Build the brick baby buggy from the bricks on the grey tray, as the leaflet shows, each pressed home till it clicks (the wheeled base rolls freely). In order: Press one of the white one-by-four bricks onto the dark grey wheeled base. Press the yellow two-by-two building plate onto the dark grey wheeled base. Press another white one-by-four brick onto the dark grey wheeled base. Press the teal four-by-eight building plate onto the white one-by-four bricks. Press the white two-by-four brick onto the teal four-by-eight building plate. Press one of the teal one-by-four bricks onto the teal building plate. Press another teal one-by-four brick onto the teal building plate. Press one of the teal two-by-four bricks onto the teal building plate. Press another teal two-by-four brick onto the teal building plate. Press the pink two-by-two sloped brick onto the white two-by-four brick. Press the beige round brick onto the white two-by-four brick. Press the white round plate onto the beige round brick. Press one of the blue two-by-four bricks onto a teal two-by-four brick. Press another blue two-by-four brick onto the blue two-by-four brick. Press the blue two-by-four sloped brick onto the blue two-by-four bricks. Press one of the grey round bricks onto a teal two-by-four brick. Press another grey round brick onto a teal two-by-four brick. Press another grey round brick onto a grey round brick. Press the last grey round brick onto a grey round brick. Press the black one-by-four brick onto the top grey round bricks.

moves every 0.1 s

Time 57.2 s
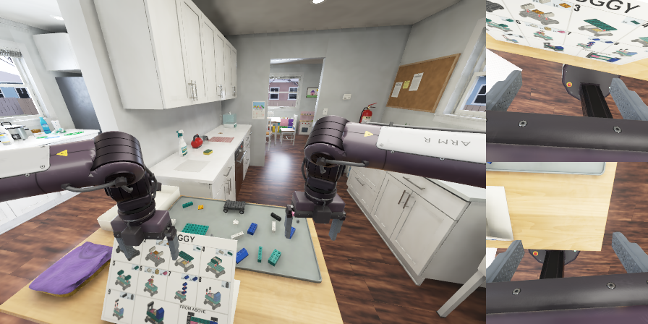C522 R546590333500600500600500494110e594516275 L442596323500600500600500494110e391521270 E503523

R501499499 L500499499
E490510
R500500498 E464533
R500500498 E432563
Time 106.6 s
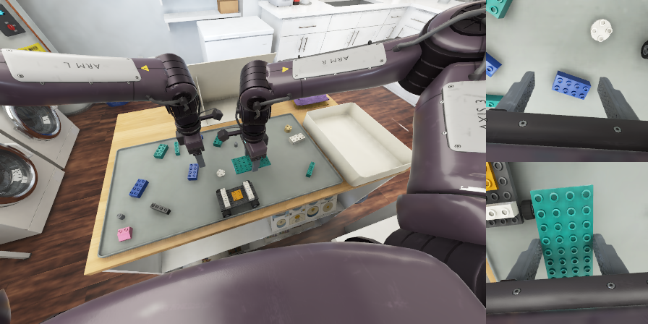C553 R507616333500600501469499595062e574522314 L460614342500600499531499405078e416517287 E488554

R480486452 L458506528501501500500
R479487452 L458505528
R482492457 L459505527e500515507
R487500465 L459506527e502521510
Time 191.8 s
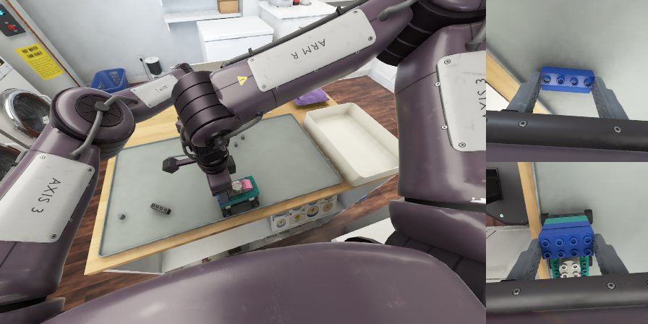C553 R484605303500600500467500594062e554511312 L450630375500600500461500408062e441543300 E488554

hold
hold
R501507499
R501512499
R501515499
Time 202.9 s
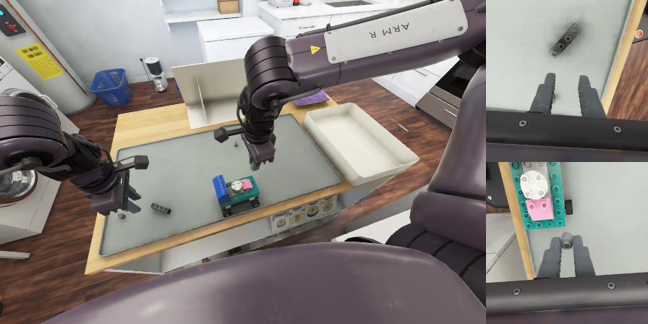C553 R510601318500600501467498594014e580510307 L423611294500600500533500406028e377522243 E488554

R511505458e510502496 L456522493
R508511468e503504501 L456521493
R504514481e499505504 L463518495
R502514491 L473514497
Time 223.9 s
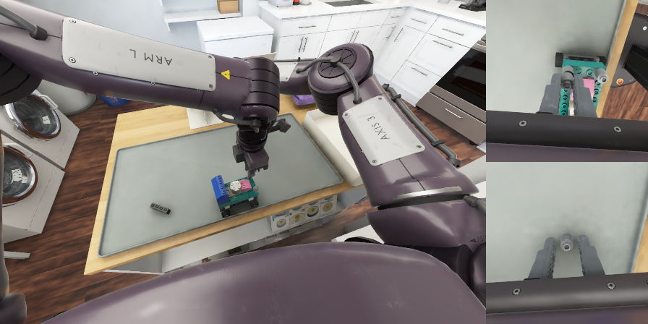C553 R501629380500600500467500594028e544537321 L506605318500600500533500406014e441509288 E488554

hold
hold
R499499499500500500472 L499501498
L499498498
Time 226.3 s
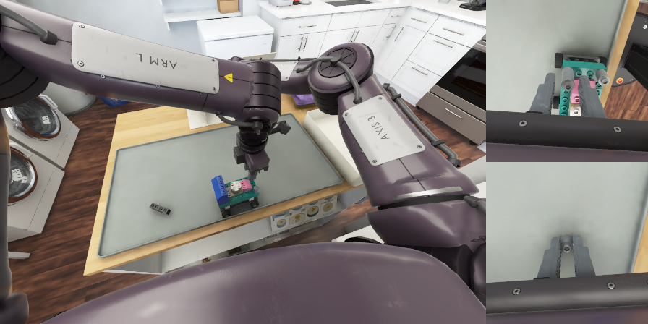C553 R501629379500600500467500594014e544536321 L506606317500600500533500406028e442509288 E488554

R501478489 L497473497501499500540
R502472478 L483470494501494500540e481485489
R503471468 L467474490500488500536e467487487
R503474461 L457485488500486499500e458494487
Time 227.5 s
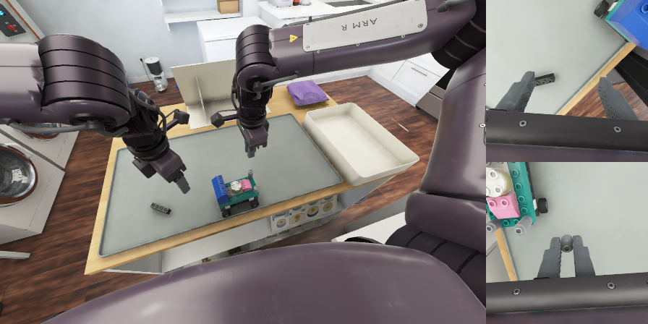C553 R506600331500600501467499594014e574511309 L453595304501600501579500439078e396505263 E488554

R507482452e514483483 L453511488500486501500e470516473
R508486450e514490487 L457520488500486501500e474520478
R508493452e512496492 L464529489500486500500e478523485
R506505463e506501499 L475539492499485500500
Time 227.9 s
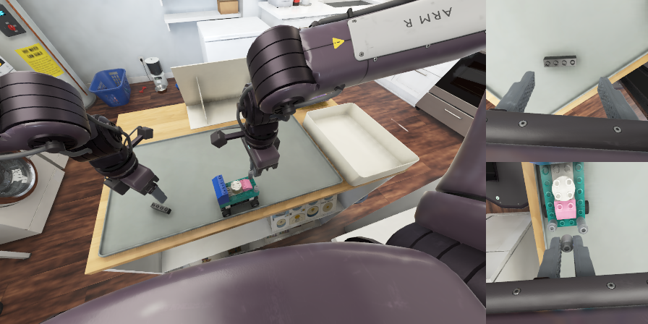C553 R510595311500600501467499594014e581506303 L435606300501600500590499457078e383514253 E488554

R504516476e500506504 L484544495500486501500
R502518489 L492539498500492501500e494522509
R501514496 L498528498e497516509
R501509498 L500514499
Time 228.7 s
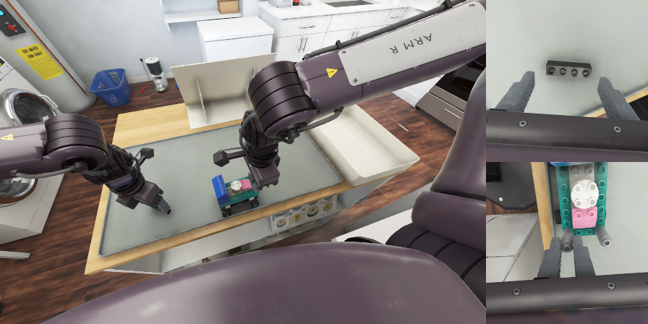C553 R510603306500600500467500594014e580509306 L432621299500600500594500467078e380523255 E488554

hold
hold
L502499500
R502499499
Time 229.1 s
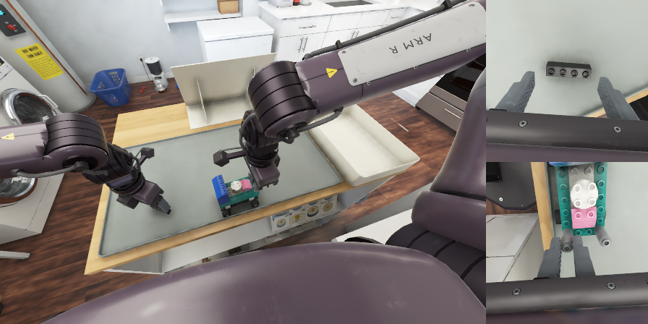C553 R510603306500600500467500594014e581509306 L432621299500600500594500467078e380523255 E488554

hold
hold
R500500499
hold
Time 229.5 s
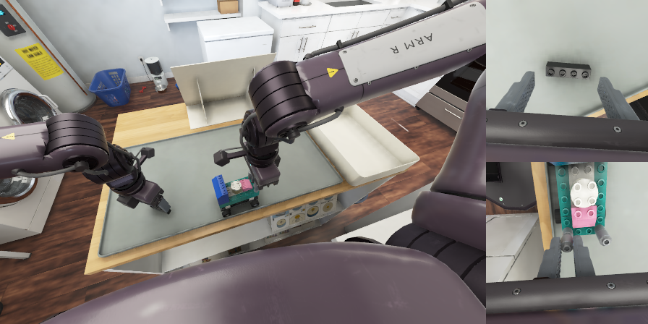C553 R510603306500600500467500594014e581509305 L432621299500600500594500467078e380523255 E488554

R501501500 L501505499
R502503500 L502514498
R503505500 L502518498
R502505500 L501517499e498514507
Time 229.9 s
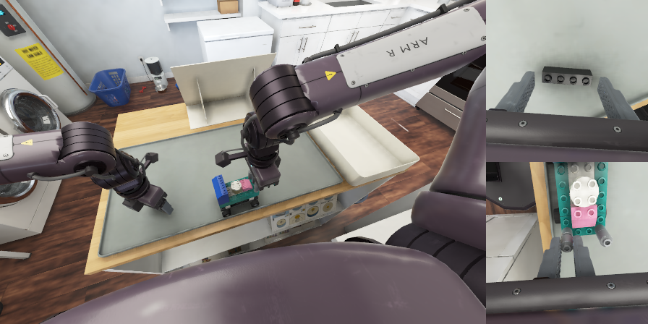C553 R511605307500600500467500594014e581509306 L433628299500600500594500466078e380525257 E488554

R501504499 L501512499e497514505
R501504499 Le499507503
R501504499 L500500500
hold
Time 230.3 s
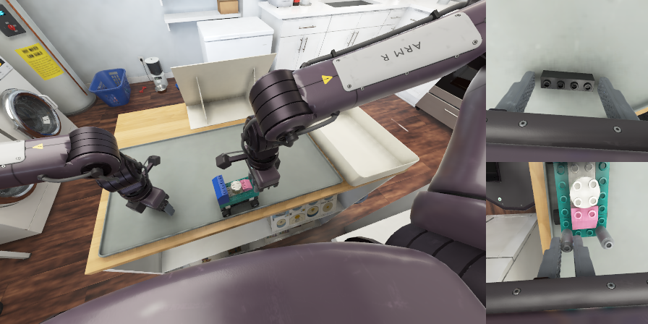C553 R511606307500600500467500594014e581510307 L433630299500600500594500467078e380529259 E488554

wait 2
L501499499500500500460
L501499499500500500460
L501499499500500500460
hold
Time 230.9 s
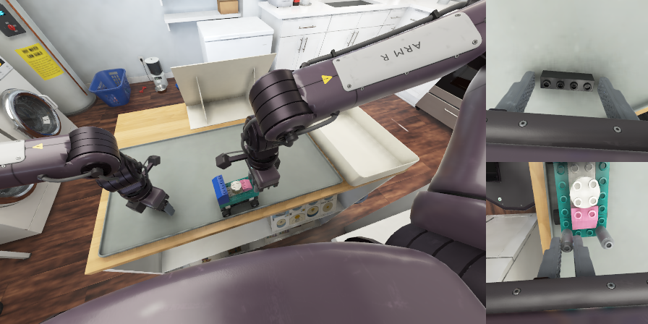C553 R511606307500600500467500594014e581510307 L433630299500600500594500467074e380529259 E488554

L500499499500500500460
L500500499500500500460
L501500499500500500490
L501499499500500500490
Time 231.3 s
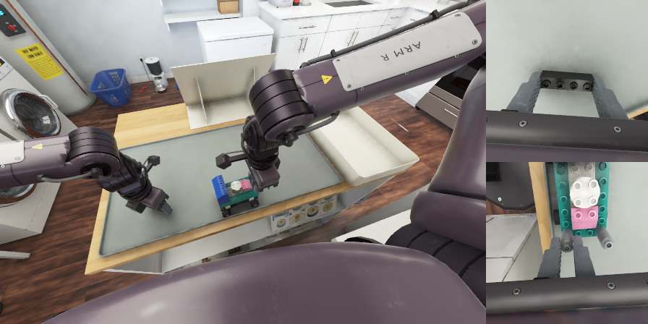C553 R511606307500600500467500594014e581510307 L433630299500600500594500467062e380529259 E488554

L501499499500500500490
hold
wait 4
R501503499
R501504499
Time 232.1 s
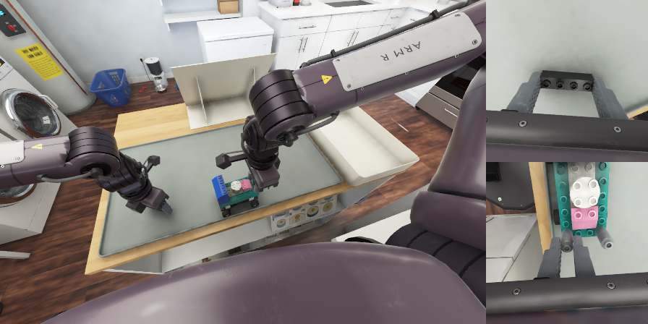C553 R511606307500600500467500594014e581510307 L433630299500600500594500467062e380529258 E488554

R501502499
R502501499500500500514
R502500499
hold
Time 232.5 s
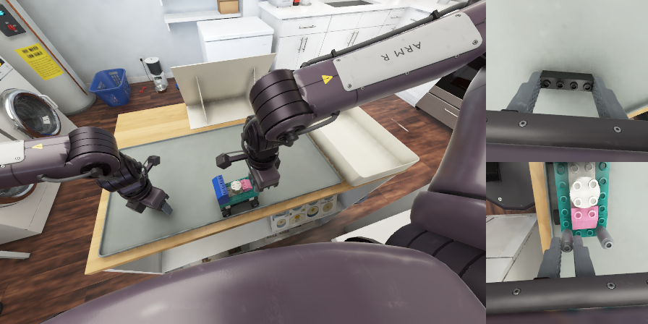C553 R511606307500600500467500594014e581510307 L433630299500600500594500467062e380529258 E488554

hold
hold
hold
R501497499 L501498499
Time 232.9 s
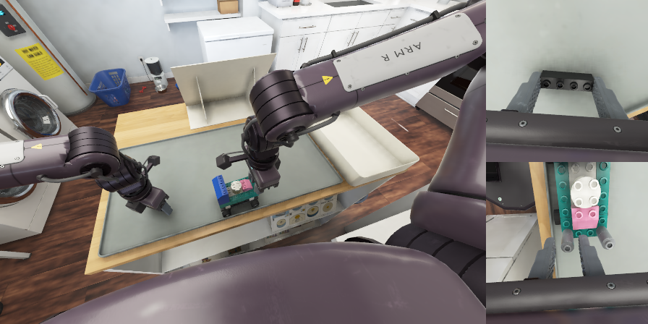C553 R511606306500600500467500594028e581510307 L433630299500600500594500467062e380529258 E488554

R501486499 L502487499
R502472501500500500518 L503474499501501500500
R511463506e517487481 L507462500501505501500
R523462513e524482471 L512454500500509501500
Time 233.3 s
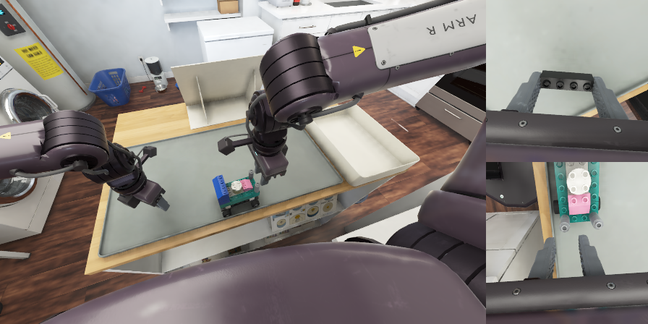C553 R514594309500600500467500594028e586506302 L435617299500600501592500462062e380525256 E488554

R535473520e529491473 L521454502499511500500e514473504
R543487525e531505480 L530458505499512500500e522465510
R546498528e530513485 L538466508500512500500e529467517
R547503528e527516487 L544473509500511500500e531474523
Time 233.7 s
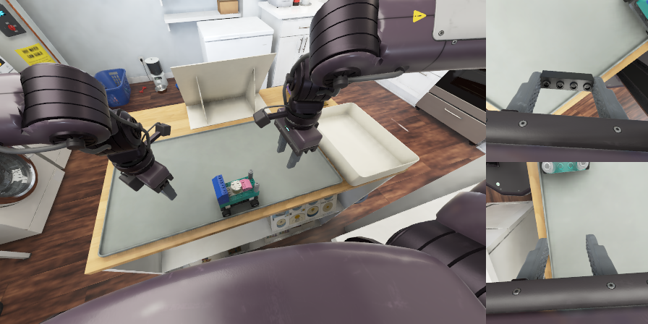C553 R532589320499600500467500594046e599507291 L448600302500600500584500446062e388512259 E488554

R548505528e524517489 L547479508500511500500e534480527
R547505528e521516490 L549482508500512500500e536484527
R546505527e517514490 L549483508500512499500e538486525
R544504525e512509491 L549483508500511499500e539487521
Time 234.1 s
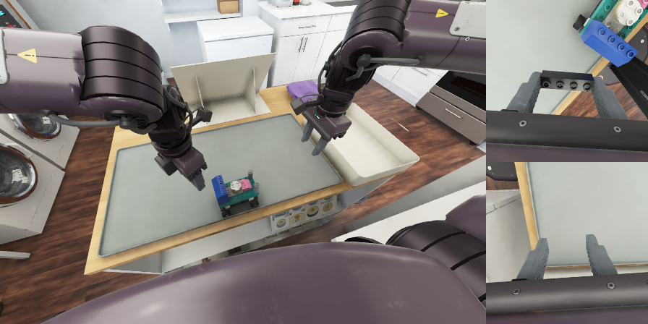C553 R553591332499600499467500594046e609514285 L470592305499600500573500432062e404504270 E488554

R537504521e507504493 L548483508500512499500e540488519
R527503516e503501496 L547484507500512500500e541490516
R514501509e500499499 L547485508501511500500e543491514
L548487508501511499500e544493512
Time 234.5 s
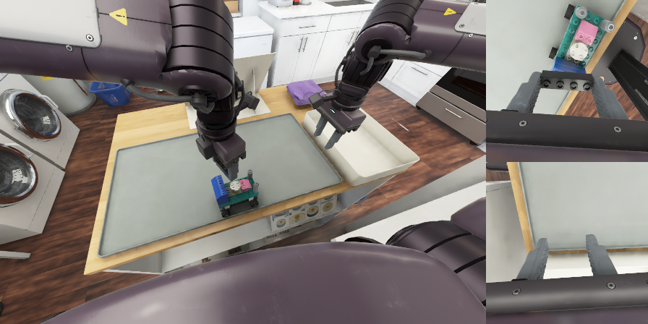C553 R562592338499600500467500594046e611516283 L491585309499600500560501420062e422499276 E488554

L547497508500512499500e545498512
L543509507500512500500e544504513
L531520505500511500500e532510513
L516526502501511499500
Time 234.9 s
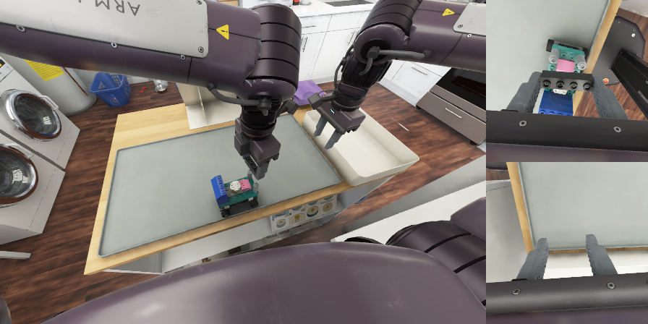C553 R562592338500600500467500594046e610515283 L508591312499600500545500411062e440499281 E488554

L505524499501511499500
L499517498500511499500e502510508
L498510498e500508506
L499506498500502500500
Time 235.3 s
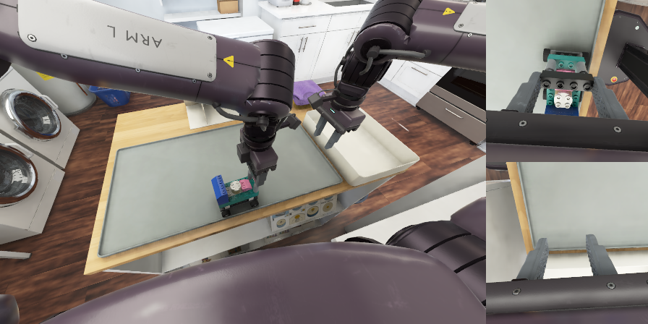C553 R562592338500600500467500594046e611515283 L509597312500600500534500406062e441503285 E488554

hold
L499500499
hold
hold
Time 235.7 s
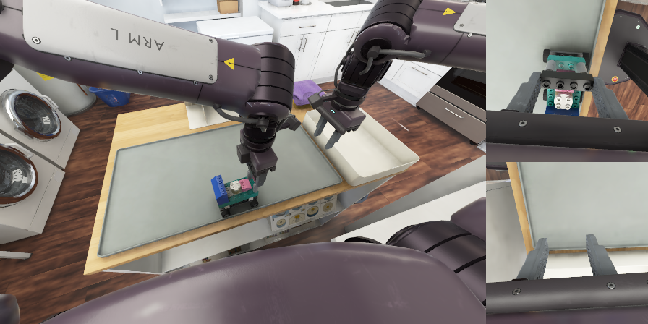C553 R562592338500600500467500594046e611516283 L509598312500600500533500406062e441504285 E488554

hold
hold
R499499498 L499500498
R498499498 L498500498
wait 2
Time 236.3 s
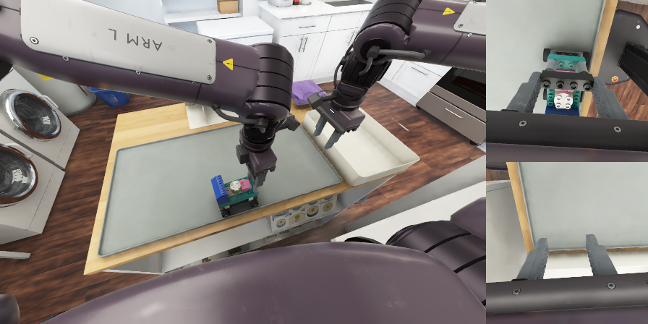C553 R562592338500600500467500594046e611515283 L508598312500600500533500406062e441504285 E488554

hold
hold
L499501498
L498504499
L498506499
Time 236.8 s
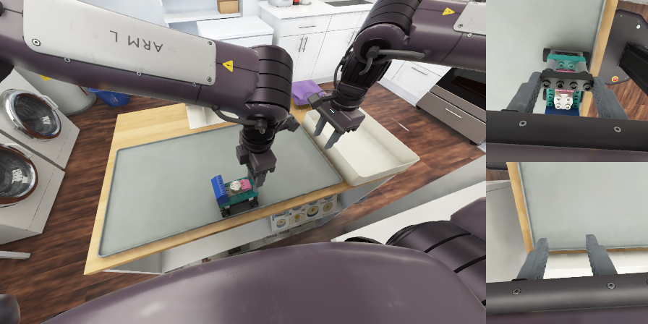C553 R562592338500600500467500594046e611515283 L508599312500600500533500406062e441504285 E488554

L499506499
hold
hold
hold
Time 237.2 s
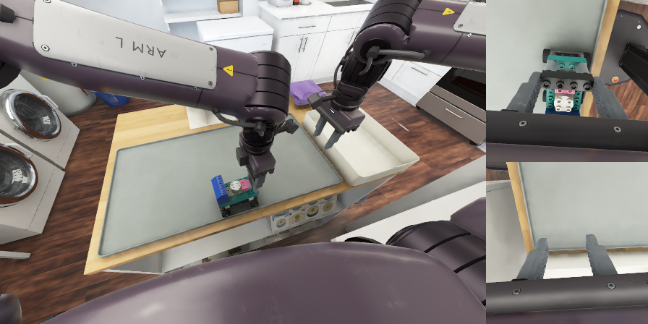C553 R562592338500600500467500594046e611515283 L508600312500600500533500406062e441505286 E488554

L499503499
L499505499
L499505499
L498505499
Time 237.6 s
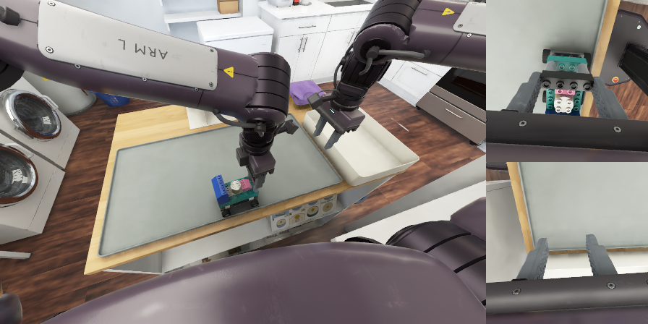C553 R562592338500600500467500594046e611515283 L508601312500600500533500406062e441505286 E488554

hold
hold
L499504499
L499503499
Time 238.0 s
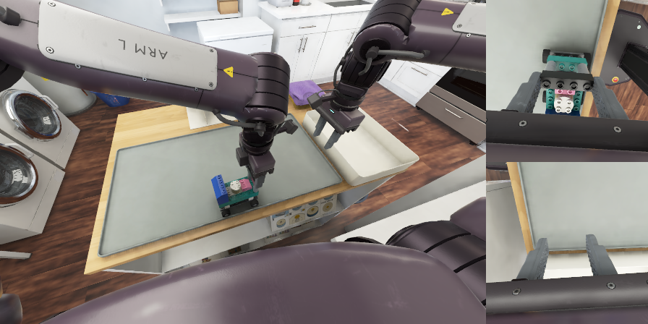C553 R562592338500600500467500594046e611515283 L508601312500600500533500406062e441505287 E488554

hold
hold
L498502498501500500516
hold
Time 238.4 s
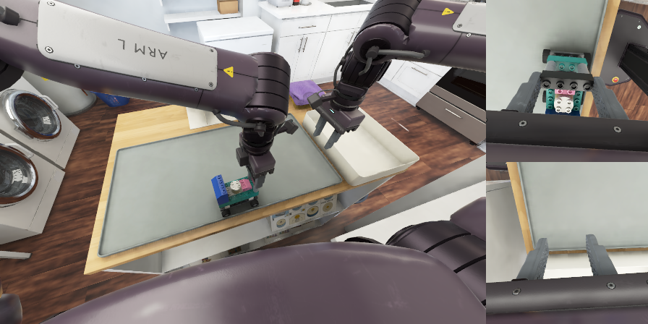C553 R562592338500600500467500594046e611515283 L508601312500600500533500406062e441505286 E488554

hold
L499502499500500500500
hold
L499492498
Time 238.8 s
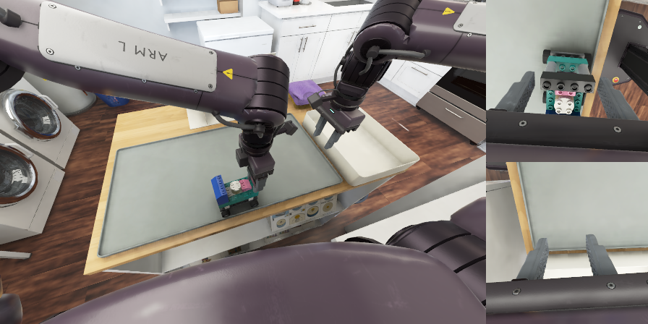C553 R562592338500600500467500594046e611515283 L508602312500600500533500406078e441506286 E488554

L498480497
L488472494
L474471489
L462478486e465487483
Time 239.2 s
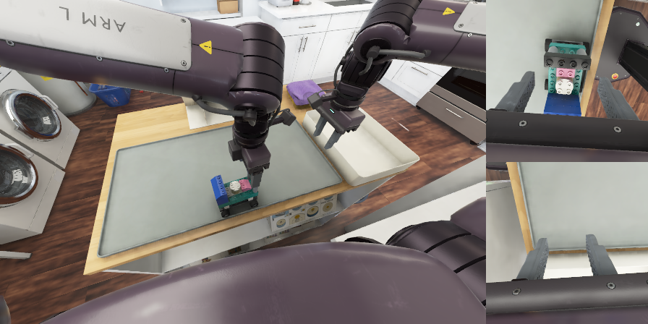C553 R562592338500600500467500594046e610515283 L502591310500600500533500406078e434501282 E488554

L456488483e461492483
L454496483e460498483
L454499483e460501481
L455499483e461502479
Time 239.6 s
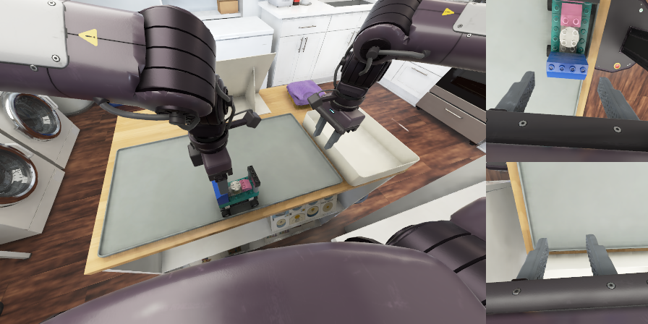C553 R562592338500600500467500594046e611515283 L483588303500600500533500406078e415499273 E488554

L455498483e462504476
L455499484e463506474
L455500484e465508472
L460501486e471509474
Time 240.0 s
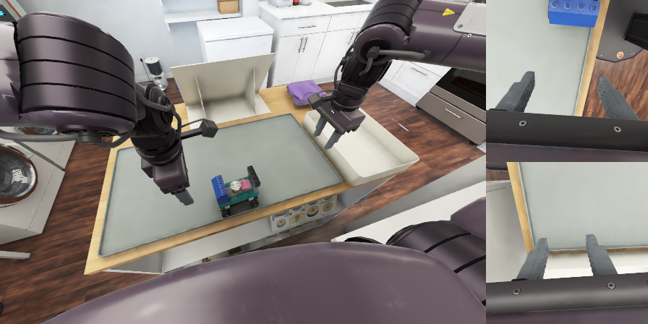C553 R562592338500600500467500594046e611516283 L463588297500600500533500406078e398502261 E488554

L469501488e480505477
L481500492e490500485
hold
L499500499
